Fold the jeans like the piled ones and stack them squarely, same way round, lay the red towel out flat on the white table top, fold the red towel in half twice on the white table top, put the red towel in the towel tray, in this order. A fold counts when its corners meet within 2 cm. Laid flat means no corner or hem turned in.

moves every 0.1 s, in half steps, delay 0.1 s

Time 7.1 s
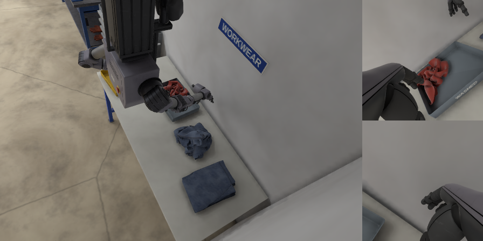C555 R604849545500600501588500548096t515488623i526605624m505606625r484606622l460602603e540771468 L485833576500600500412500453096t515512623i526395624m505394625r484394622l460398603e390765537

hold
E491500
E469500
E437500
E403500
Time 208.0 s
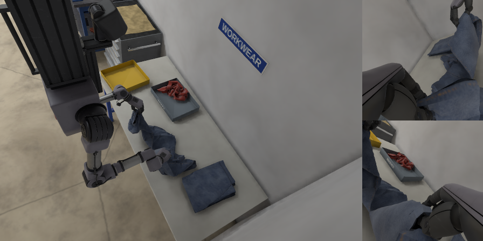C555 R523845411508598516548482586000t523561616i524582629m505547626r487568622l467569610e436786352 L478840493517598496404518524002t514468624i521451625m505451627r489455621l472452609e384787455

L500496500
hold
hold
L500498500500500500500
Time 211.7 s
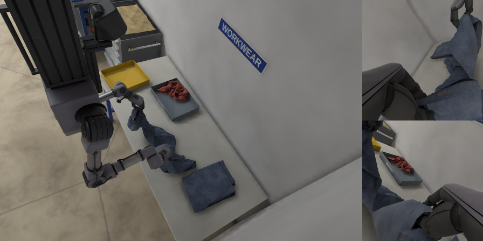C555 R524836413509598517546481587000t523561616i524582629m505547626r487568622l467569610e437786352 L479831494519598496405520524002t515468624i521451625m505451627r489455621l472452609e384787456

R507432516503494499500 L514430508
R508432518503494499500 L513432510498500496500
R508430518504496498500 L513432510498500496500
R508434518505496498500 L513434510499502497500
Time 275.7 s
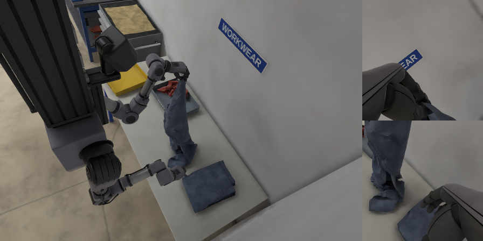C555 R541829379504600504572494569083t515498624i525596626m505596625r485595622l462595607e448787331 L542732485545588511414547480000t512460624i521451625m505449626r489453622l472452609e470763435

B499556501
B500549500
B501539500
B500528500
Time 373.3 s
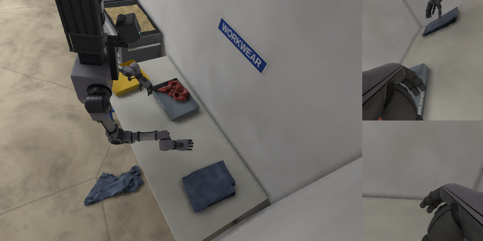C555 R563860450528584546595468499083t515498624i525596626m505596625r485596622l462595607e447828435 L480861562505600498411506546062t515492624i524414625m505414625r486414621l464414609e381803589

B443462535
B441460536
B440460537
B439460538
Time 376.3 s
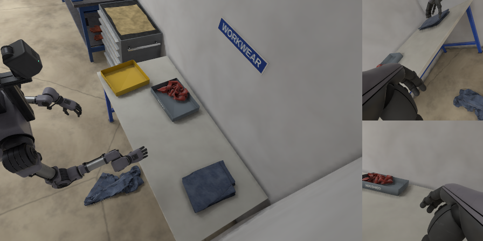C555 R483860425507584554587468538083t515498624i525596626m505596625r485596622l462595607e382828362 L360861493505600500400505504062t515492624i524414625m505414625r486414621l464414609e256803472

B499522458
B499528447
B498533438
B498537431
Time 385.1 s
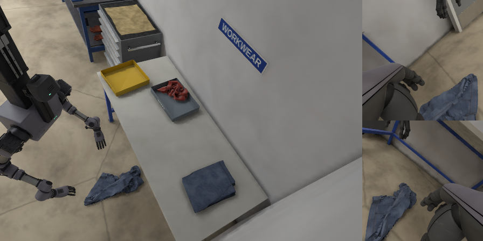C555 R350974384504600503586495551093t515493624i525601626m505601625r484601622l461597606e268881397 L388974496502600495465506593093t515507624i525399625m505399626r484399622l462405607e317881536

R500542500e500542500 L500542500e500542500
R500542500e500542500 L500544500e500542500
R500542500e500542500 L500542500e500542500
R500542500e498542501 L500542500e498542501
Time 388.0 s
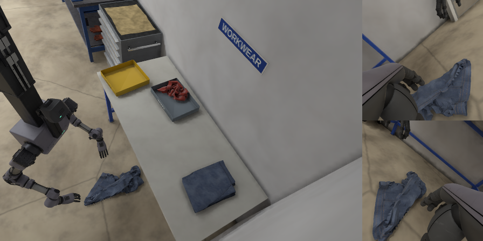C555 R350999384504600503586495551093t515493624i525601626m505601625r484601622l461597606e268928397 L388999496502600495465506593093t515507624i525399625m505399626r484399622l462405607e317928537

R500538500e498540501 L500538500e498540501
R500542500e500542500 L500542500e500542500
R500540500e498540501 L500540500e498540501
R500542500e500542500 L500542500e500542500
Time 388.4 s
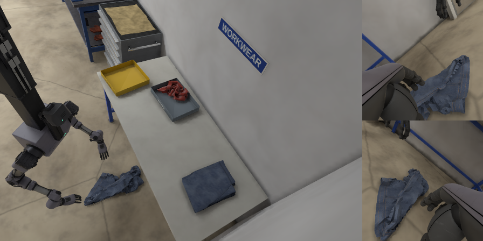C555 R350999384504600503586495551093t515493624i525601626m505601625r484601622l461597606e268936397 L388999496502600495465506593093t515507624i525399625m505399626r484399622l462405607e317937536

R500540500e498542501 L500540500e498542501
R500544500e500544500 L500544500e498544501
R500544500e500544500 L500544500e500544500
R500544500e500542500 L500544500e500542500
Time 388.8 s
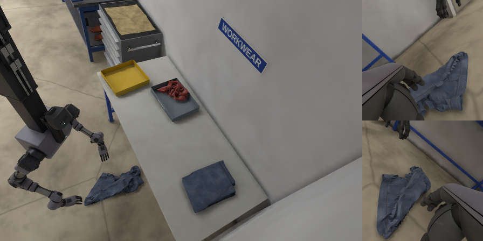C555 R350999384504600503586495551093t515493624i525601626m505601625r484601622l461597606e268946397 L388999496502600495465506593093t515507624i525399625m505399626r484399622l462405607e317946537

R500542500e500542500 L500542500e500542500
R500542500e500542500 L500542500e500542500
R500542500e500542500 L500542500e500542500
R500542500e500542500 L500542500e500542500
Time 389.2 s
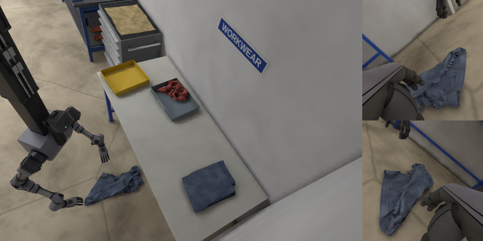C555 R350999384504600503586495551093t515493624i525601626m505601625r484601622l461597606e268955397 L388999496502600495465506593093t515507624i525399625m505399626r484399622l462405607e317955536

R500540500e498542501 L500540500e498542501
R500542500e498544501 L500542500e498544501
R500540500e498542501 L500540500e498542501
R500536500e496540499 L500536500e497540503
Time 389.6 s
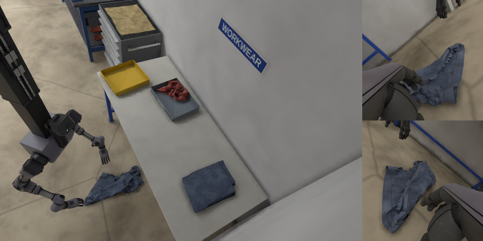C555 R350999384504600503586494551093t515493624i525601626m505601625r484601622l461597606e268963397 L388999496502600495465506593093t515507624i525399625m505399626r484399622l462405607e317964537

R500524500e494530500 L500524500e495530504
R499514498
hold
L500502500
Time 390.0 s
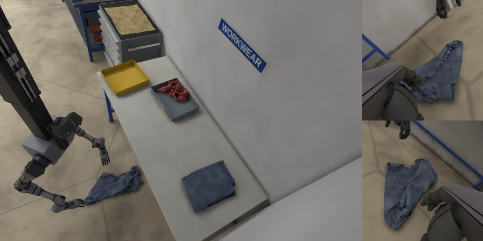C555 R350999384504600503586495551093t515493624i525601626m505601625r484601622l461597606e267970397 L388999496502600495465506593093t515507624i525399625m505399626r484399622l462405607e316970537

hold
hold
R501504504500498500500 L499504498500502500500
R506518513500488500500t500496499i500503499m500504500r500504500l499504498 L500518481500506500500t500503500i500497500m500497500r500497500l499494497
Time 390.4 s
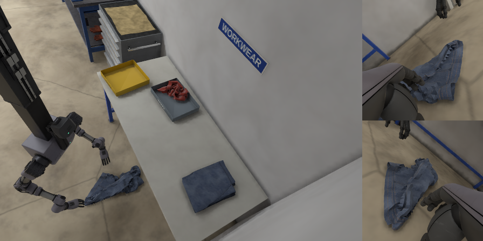C555 R350999384504600503586495551093t515493624i525601626m505601625r484601622l461597606e267970397 L388999496502600495465506593093t515507624i525399625m505399626r484399622l462405607e316970537

R513534521500478500500 L502532463500512500500m500496500r500496500
R520542523500474500500 L507540453500516500500
R522542522500472500500 L509540453500516500500
R521540525500472500500 L506540454500516500500
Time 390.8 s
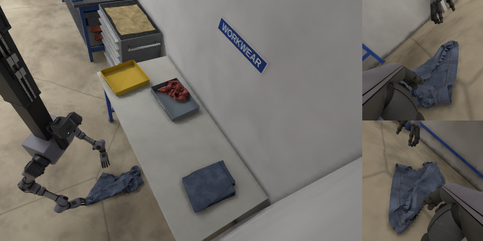C555 R352999388504600504579495562096t515489623i526604625m505604625r484605622l461601604e274974398 L388999490502600495472506596096t515510623i526396625m505395626r484395622l461401605e319974530

R518540528500474500500 L500542458500516500500
R516542528500474500500 L500542458500516500500
R517542526500472500500 L502542457500516500500
R518540523500472500500 L506540454500516500500
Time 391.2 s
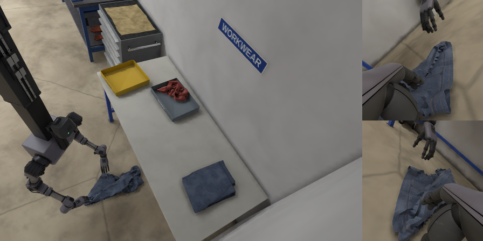C555 R356999394503600505563494578096t515489623i526604625m505605625r484605622l461601604e289980401 L389999479501600494485506599096t515510623i526396625m505395626r484395622l461401605e328980517

R521540525500472500500 L507540451500516500500
R519542525500472500500 L505540452500516500500
R518538528501474502500 L502538457500514500500
R510522518501484502500 L502522476502508499500
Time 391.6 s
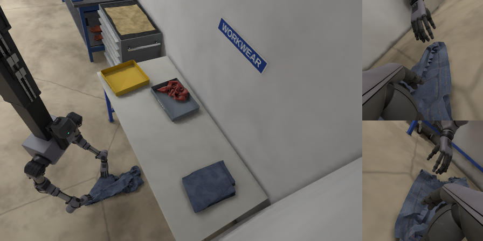C555 R360999399503600505548494588096t515489623i526604625m505605625r484605622l461601604e299982401 L390999471500600494495506600096t515510623i526396625m505395626r484395622l461401605e335982509

R503508508500494500500 L499508492
R496502501 L496502501500500500500
hold
hold
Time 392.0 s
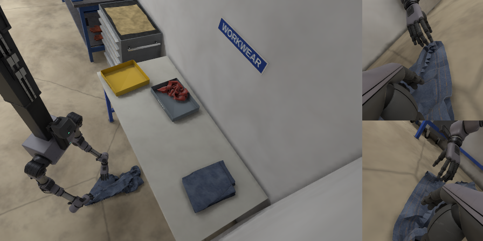C555 R361999401502600505541494591096t515489623i526604625m505605625r484605622l461601604e305983402 L390999467501600495499505600096t515510623i526396625m505395626r484395622l461401605e339983506

hold
hold
R503500497 L502500499
R501500497 L502502499
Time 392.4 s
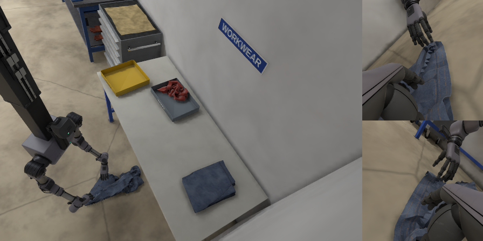C555 R361999401502600505541494591096t515489623i526604625m505605625r484605622l461601604e304983402 L390999467501600495499505600096t515510623i526396625m505395626r484395622l461401605e339983506

R501500497
L502500499
hold
hold
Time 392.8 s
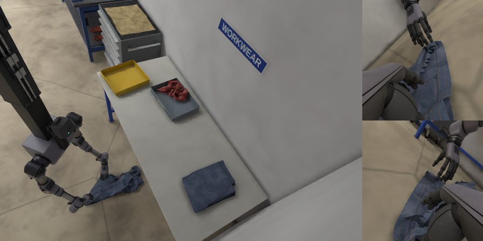C555 R362999401502600505541494591096t515489623i526604625m505605625r484605622l461601604e305983401 L390999467501600495499505600096t515510623i526396625m505395626r484395622l461401605e339983506

R500522500 L499522498
R502546499 L499546498
R508556497 L502556499
R511548496 L506550500
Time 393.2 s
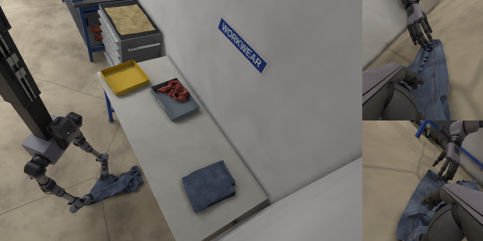C555 R361999401502600505541494591096t515489623i526604625m505605625r484605622l461601604e314983398 L390999467500600495499505600096t515510623i526396625m505395626r484395622l461401605e347983504

R506530498 L504532501
hold
hold
hold
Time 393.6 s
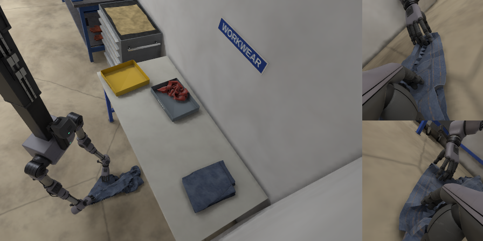C555 R363999400502600505541494591096t515489623i526604625m505605625r484605622l461601604e320983395 L392999467501600494499506600096t515510623i526396625m505395626r484395622l461401605e354983503

hold
hold
hold
L503500497
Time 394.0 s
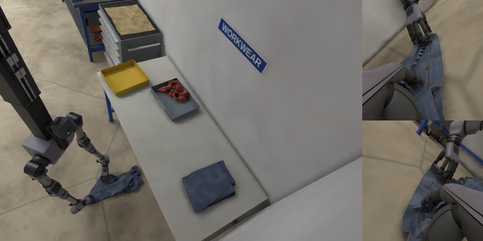C555 R362999400502600505541494591096t515489623i526604625m505605625r484605622l461601604e320983396 L390999467501600495499505600096t515510623i526396625m505395626r484395622l461401605e353983503

hold
hold
L498500501
hold
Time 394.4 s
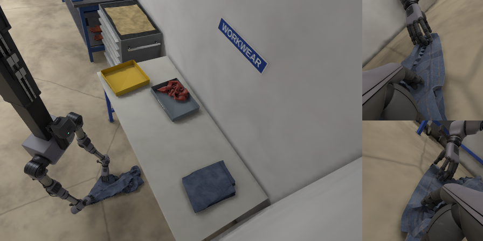C555 R362999400502600505541494591096t515489623i526604625m505605625r484605622l461601604e320983396 L390999467501600495499505600096t515510623i526396625m505395626r484395622l461401605e354983502

R502502499
R500506500 L500504500
R500508500 L500508500
R500508500 L500510500
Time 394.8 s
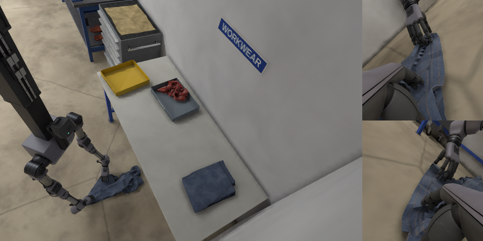C555 R362999400502600505541494591096t515489623i526604625m505605625r484605622l461601604e321983395 L391999467501600495499505600096t515510623i526396625m505395626r484395622l461401605e354983502

R502508499 L500510500
R500510500 L503508501
R501510497e526498489 L501508502
R501510497 L500508500
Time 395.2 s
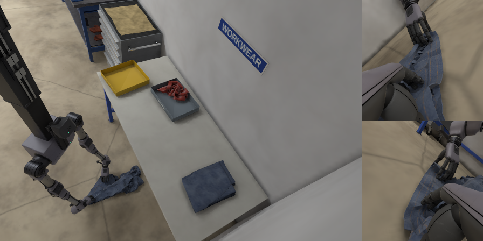C555 R362999400502600505541494591096t515489623i526604625m505605625r484605622l461601604e326982393 L391999467501600494498506600096t515510623i526396625m505395626r484395622l461401605e359983501

L500508500
R500500500t500501500r500500499 L500500500
L499498503i500499500
R498500501 Lt500499500
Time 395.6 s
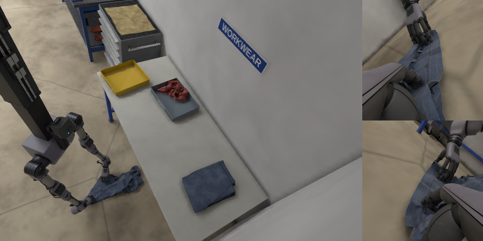C555 R362999400502600505541495591096t515489623i526604625m505605625r484605622l461601604e328982392 L391999467501600495498505600096t515512623i526396625m505395625r484395622l461401605e359983501

Rr500499500
Lm500501500
hold
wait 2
Rt500501500r500499501 Lt500499500
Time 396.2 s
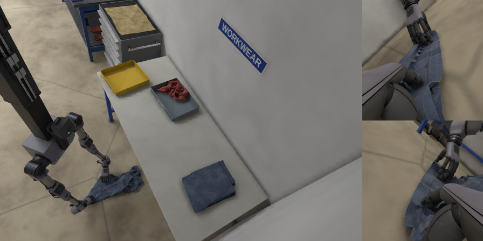C555 R362999400502600505541494591096t515489623i526604625m505605625r484605622l461601604e327982393 L391999467501600495499505600096t515511623i526396625m505395625r484395622l461401605e359983501

Rt501502500m500499500
Rt501503500
Rt501504501 Lt500498500
Rt500504501 Lt500497500
Lt500496501
Lt500496501
Lt501495502
hold
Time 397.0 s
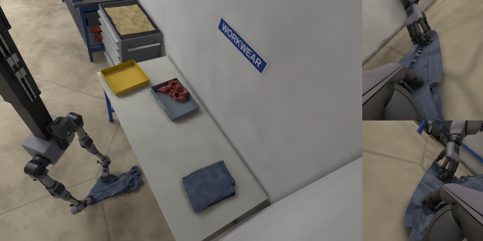C555 R362999400502600505541495591096t515490623i526604625m505605625r484605622l461601604e327982393 L391999467501600495499505600096t515510623i526396625m505395625r484395622l461400605e359983501

Lt500496501
Lt500497500
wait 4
Lt500497501
Rm500499501
hold
Rt500506503i500498501 Lt500495502i500499500r500501500l500501501
Rt500511502i499494501m500496500r500496500l501497502 Lt500490502i500504500m500504500r500504500l501504502
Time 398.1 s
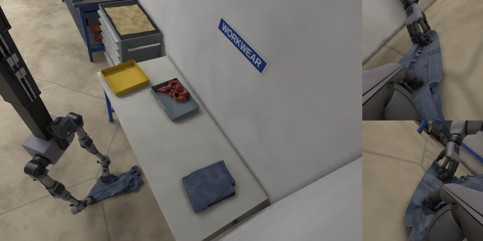C555 R362999400502600505541495591096t515490623i526604625m505605626r484605622l461601604e327982393 L391999467501600495499505600096t515510623i526396625m505395625r484395622l461400605e359983501

Rt500510501i499494500 Lm500505500r500505500
Rt500507501i500497500m500496500r500496500 Lt500492501i499506500m500505500r500505500
Rt500508501m500495500r500496500l500498501 Lt500492501i499506500m500505500r500505500l501503501
R499500503t500508501i500497500r500495500 Li499506500m500505500r500505500l501504502
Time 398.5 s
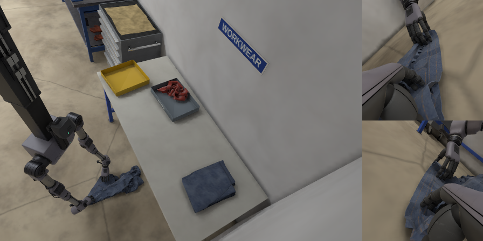C555 R362999400502600505541495591093t515493624i525598626m505603625r484601622l461598605e327982393 L391999468501600495499505600093t515508624i525401625m505399625r484400622l462404606e359983501

Rt500508501i500496500m500495500r500495500l501498501 Lt500492501i499506500m500505500r500505500l500502501
Rt500508501i500496500m500495500r500495500l501497502 Lt500492501i499507500m500505500r500505500l500502501
Ri500496500m500495500r500495500l501496502 L499500496t500491501i499507500m500505500r500505500l501502501
R501500502t500508501i500496500m500494500r500495500l501496502 Li499507500m500505500r500505500l501504501
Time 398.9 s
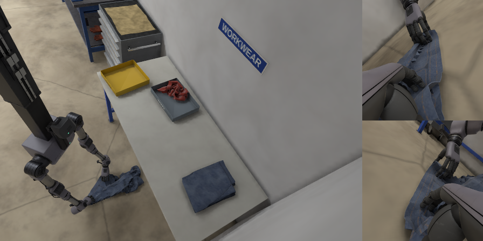C555 R362999400502600505541495591087t515495624i525595626m505599625r485596622l462594607e326982393 L391999468500600496499504600085t515507623i525408625m505404625r485407622l462408608e358983501

Ri500496500r500495500l501495502 L499498496t500491501i499507501m500505500r500505500l501504501
Rt500508501i500496500m500494501r501494500 Li499507501m500505500r500505500l501504501
R498498501t500508501i500496500r501494500l501496501 Lt500492500i499506500m500505500r500505500l501506500
Rt500508501i500496500m500495500r501494500l501495501 Lt500493500m500505500r500505500
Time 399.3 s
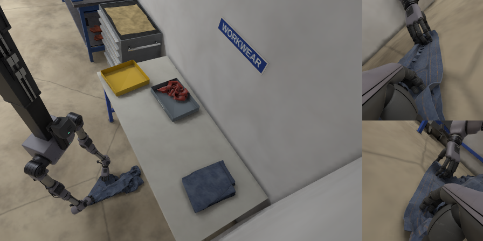C555 R362999400502600505541495591083t515495624i525591626m505596625r485592621l463590609e326982393 L391999467501600495499505600075t515502624i524414626m505409625r486413622l463412609e358983501

Rt500506500i500496500m500495500r501495500l501495500 Lt500493500i500505500m500505500r500505500l501504500
Rt500505500i500495500m500495500r500495500l501495500 Lt500492500i499505500m500505500r500505500l501505500
Rt500506500i500495500m500495500r500495500l501496500 Lt500492500i500505500m500505500r500505500l501506500
Rt500506500i500495500m500495500r500495500l501495500 Lt500492501i500505500m500505500r500505500
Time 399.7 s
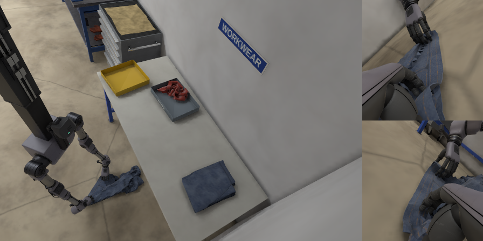C555 R362999400502600505541495591071t515502624i524586626m505590626r486586621l464584609e325982393 L391999467501600495499505600064t515497624i524419625m505415625r486419622l465419609e358983501

Rt500506500i500495500m500495500r500495500l501495500 Lt500493501i500505500m500505500r500505500l501505500
Rt500506500i500495500m500495500r500495500l501495500 L498502501t500493500i500505500m500505500r500505500l501505500
Rt500506500i500495500m500495500r500495500l501495500 Lt500494500i500505500m500505500r500505500l501505500
R499502498t500506500i500495500m500495500r500495500l501495500 Lt500494500i500505500m500505500r500505500l501505500
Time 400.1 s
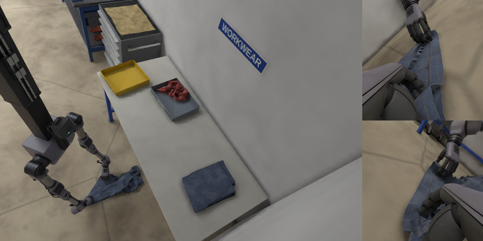C555 R362999400502600505541494591061t515507624i523580626m505585626r486580621l465578609e325982393 L391999467500600495499505600055t515493624i523423625m505421625r487425622l466426609e358983501

Rt500506501i500495500m500495500r500495500l501495500 Lt500493500i499506500m500505500r500505500l501505500
Rt500506501i500495500m500495500r500495500l501495500 Lm500505500r500505500l501505500
Rt500506500i499495500m500494500r500495500l501495500 L497500499i499507499m500505500r500505500l501505500
Ri499494500m500494500r500495500l501495500 L498500501t501492500i499507499m500505500r500505500l501505500
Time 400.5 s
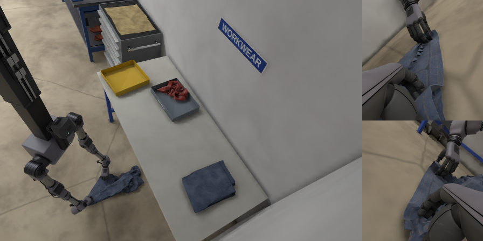C555 R362999400502600505541495591052t515510625i523574626m505581626r487574621l467573609e325982393 L391999467501600495499505600050t514492624i523426626m505427625r487431622l468433609e358983501

Ri499494500m500494500r500495500l501495500 Lt500493500i499506500m500505500r500505500l501505500
R499500504t499506500i499494500m500494500r500495500l501495500 L499502504t500494500i500505500m500505500r500505500l501505500
Ri499494500m500494500r500495500l501495500 Lt500494500i499506500m500506500r500505500l501505500
R496500501t500506500i499493499m500494499r500495500l501495500 Lt500494500i499507499m500506499r501506500l501505500
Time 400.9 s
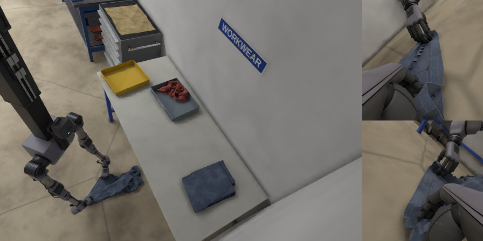C555 R363999400502600505541495591044t515513624i522567626m505576626r487570622l468567609e325982393 L391999466501600494499506600037t515483624i522431626m505431626r488437622l469439609e358983501

Rt500506500i499493499m500493499r500495500l501495500 L499504504t500494500i499507499m500507499r501506500l501505500
R497502499t500506500i499494500m500493499r501494500l501495500 Lt500494500i499507499m500507499r501506499l501505500
Rt500506500i500496500m500495500r501494500l501495500 L500502506t500494500i499507500r501507499l501505500
Rt500507500i500495500m500495500r501494499l501495500 Lt500493500m500507500r501506499l501505500
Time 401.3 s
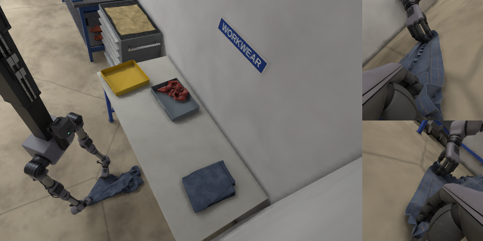C555 R362999400502600505541494591030t515520625i522560625m505569625r488564622l469561609e325982393 L391999466500600494499506600028t515478625i522435626m505435626r488443622l470445609e358983501

R501502502t500507500i499494500m500495500r501493499l501494500 Lt500493500i500501499m500502499r500505500l501505500
Rt500507500i499494500m500494500l501494500 Lt500493500r500505500
Rt500507499i499492499m500493499r500495500l501494500 Lt500493500r500505500
Rt500507499i499492498m500493499r500495500l501494500 Lt500493500r500505499
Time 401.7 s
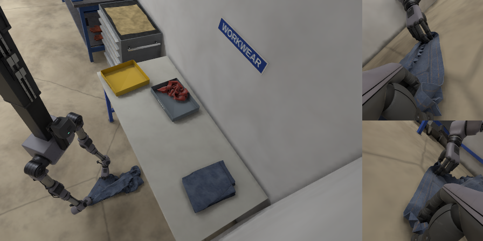C555 R362999400502600506541494591020t515526625i521555626m505566626r488557622l470554610e326982393 L391999466501600494499506600020t515471625i522436626m505436626r489448622l472451610e358983501

Rt500507500m500498499r500495500 Lt500493499m500502499
Rr501494500 Lt500492499
Rt500505500i500497499r501494500 Lt500493499i500501500
Rt500507499 Lt501494500
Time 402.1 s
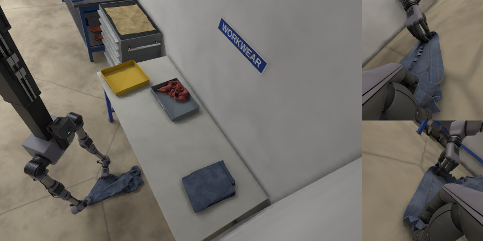C555 R363999401502600506541494591009t515533625i521550625m505565626r489552622l472548610e326982393 L391999466501600494499506600014t514464625i522435626m505435626r489451622l472452609e358983501

Rt500507499r500496499 Lt501494500
Rt500507500m500499500 Lt501493499m500502499
Rt501512497i500494498m500496499r500501499l499504500 Lt501492499
Rt503525489i499486494m500491497r500500499l499503500 Li500503499r499494499l499493500
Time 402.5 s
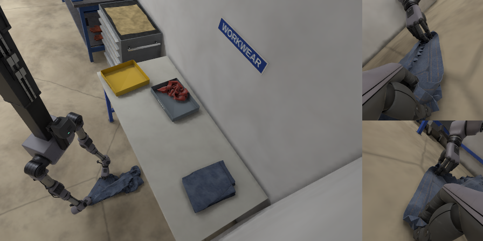C555 R363999400502600506541494591007t515536625i521550626m505565626r489550623l472548610e326982393 L391999467501600494499506600010t514460625i522435626m505434626r489451622l472452609e358983501

Rt505537480i498478489m500487495r500499499l500502500 Lt502481492i499511497m500507498r499492499l498490500
R497502499t506537480i498477489 L499504503t504468484i498518494m500511496
Rt506534482 Lt506465479i498521492m500514495r500497500l499496500
Lt506469481
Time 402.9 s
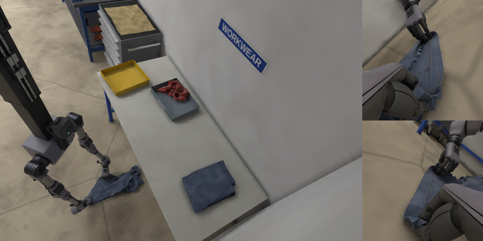C555 R363999400502600505541494591000t513541623i521551626m505560624r489551622l471550609e326982393 L391999467501600494499506600002t513453623i522436625m505434626r488444621l470443609e358983501

Lt507470482
Rm500492497 Lt507471483
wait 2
R499488498500502500500 L497490505500500500500
R499474496502504499500 L498474507
R495468497 L495466510498502501500
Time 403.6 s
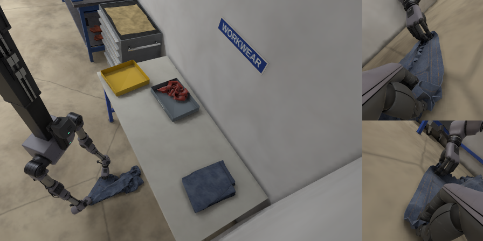C555 R363999400502600505541494591000t513542623i521551626m505559624r489551622l471550609e323983394 L391999467501600494499506600000t513450622i522436625m505434626r488443621l470442609e356983502

R496466499503504501500 L494466508
R508460497506506498500 L504462507496500499500
R517452494507508496500 L514454504493498498500
R523444492509508495500 L520446502491496499500
